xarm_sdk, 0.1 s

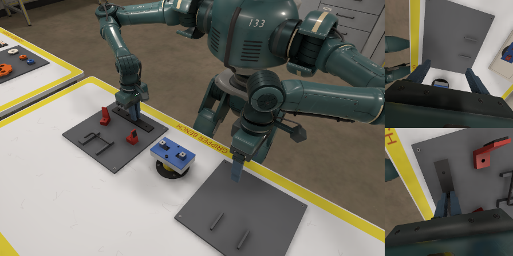R 358 -241 839, 1 0 -100, 100 0 1, 9. L 429 225 982, 1 0 -100, 100 0 1, 85. Base. Camera 825 345 1459, -60 -42 -68, -59 80 3
right.set_servo_cartesian([358.1, -241.3, 838.7, 179.7, -0.3, 89.9])
right.set_gripper_position(68)
left.set_servo_cartesian([429.3, 225.4, 982.1, 179.6, -0.1, 90.2])
left.set_gripper_position(658)
base.move(0.0, 0.0, 0.0)

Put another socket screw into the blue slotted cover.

right.set_servo_cartesian([357.3, -234.1, 866.1, 179.7, -0.3, 89.9])
right.set_gripper_position(4)
left.set_servo_cartesian([429.4, 225.5, 982.1, 179.6, -0.1, 90.2])
